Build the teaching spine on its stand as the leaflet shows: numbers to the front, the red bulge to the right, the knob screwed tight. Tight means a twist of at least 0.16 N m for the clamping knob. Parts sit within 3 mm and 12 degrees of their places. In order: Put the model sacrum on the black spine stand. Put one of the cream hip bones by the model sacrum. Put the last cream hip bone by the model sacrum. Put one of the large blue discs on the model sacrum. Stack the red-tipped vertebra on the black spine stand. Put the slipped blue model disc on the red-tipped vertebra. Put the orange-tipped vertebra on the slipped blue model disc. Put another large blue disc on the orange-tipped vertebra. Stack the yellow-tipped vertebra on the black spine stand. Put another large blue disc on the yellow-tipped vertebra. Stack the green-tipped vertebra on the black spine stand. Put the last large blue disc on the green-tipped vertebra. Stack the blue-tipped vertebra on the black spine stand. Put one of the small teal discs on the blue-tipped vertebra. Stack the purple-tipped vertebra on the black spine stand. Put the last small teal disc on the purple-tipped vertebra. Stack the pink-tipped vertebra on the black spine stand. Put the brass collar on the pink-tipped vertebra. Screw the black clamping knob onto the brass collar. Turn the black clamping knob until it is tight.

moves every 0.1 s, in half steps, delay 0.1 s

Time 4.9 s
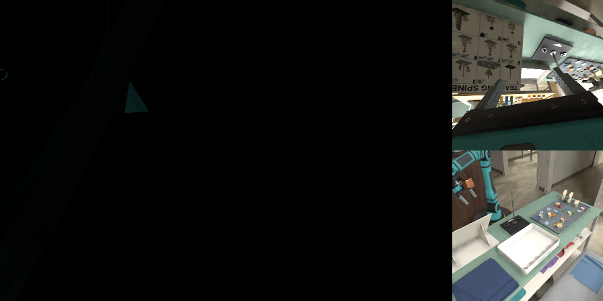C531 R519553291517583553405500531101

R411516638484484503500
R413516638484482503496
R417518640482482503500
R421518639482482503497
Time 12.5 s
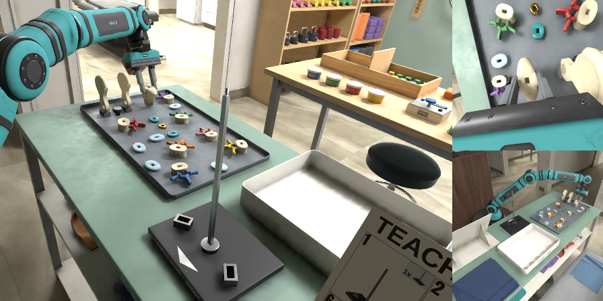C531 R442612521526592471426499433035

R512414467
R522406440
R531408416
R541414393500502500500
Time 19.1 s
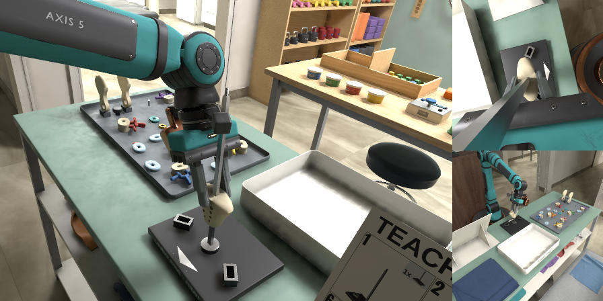C531 R504596361526592470422501437035

R494564502
R494538502
R494516502
hold
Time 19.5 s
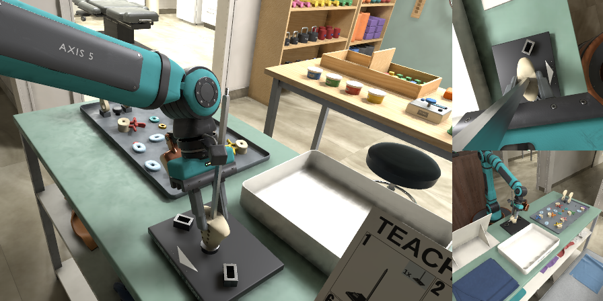C531 R504607361526592470423502437035

hold
hold
R496500502500500502516
hold
hold
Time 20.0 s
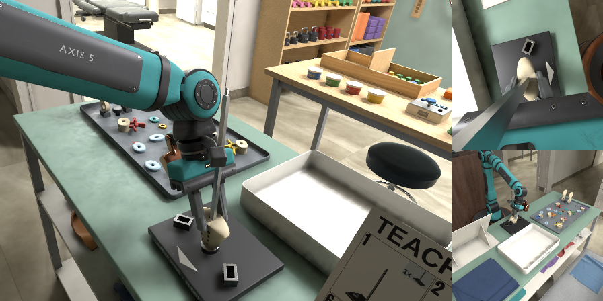C531 R504608361526592470423501437045

hold
R498494500
R494488502502500498500
R487480511504500496500
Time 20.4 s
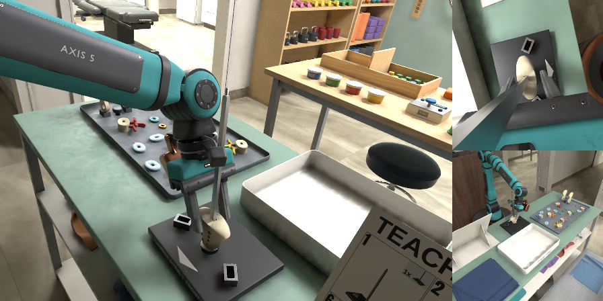C531 R504608361525592470423501437051

R475468520
R462460535504500496500
R447454552504500496500
R432454569
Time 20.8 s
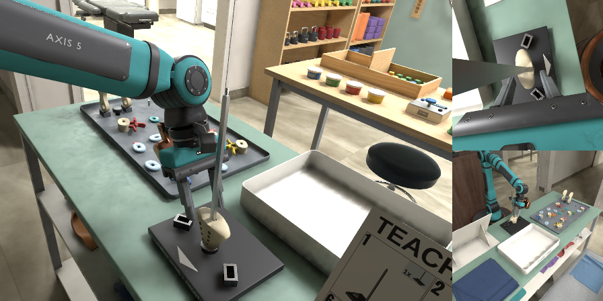C531 R500603365528592472423504437051

R422458587
R417462604
R415468616
R416472626500500502497
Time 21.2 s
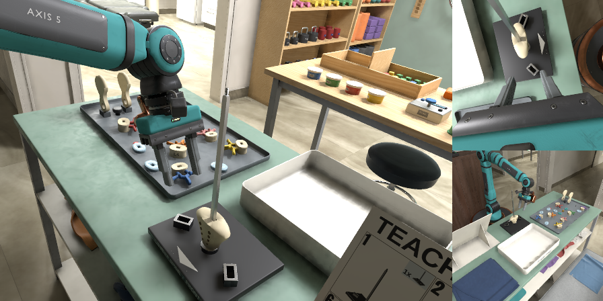C531 R487596381529592473423506437051

R418478632
R423482635
R425484637502500502500
R427486639502498502497
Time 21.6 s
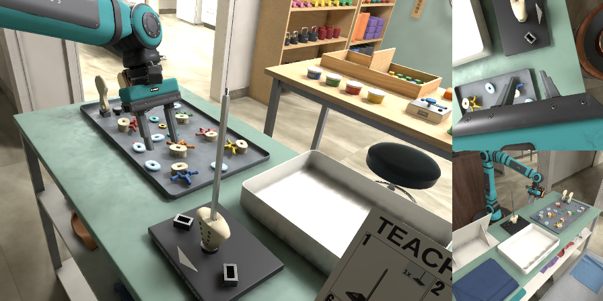C531 R473592403528592473423505437048

R429488641502498504500
R431490641
R433492641
R433492641500498504495
